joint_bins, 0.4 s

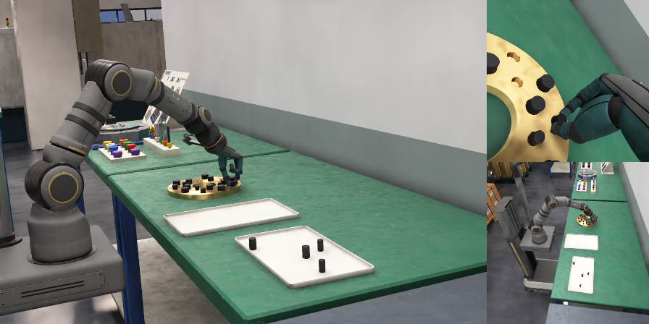R joints -15 29 13 92 -34 26 38, 558 224 29, 0 0 -100, 98 21 0, 3, tips 13 29 105, 13 51 105, 6 38 53. Torso joints 475. Base. Camera -62 -1412 441, 37 91 -20, 92 -38 -5

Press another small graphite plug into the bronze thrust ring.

130 126 130 127 131 131 125 0 127 119 130 127 134 130 128 128 128 128 128 128 128
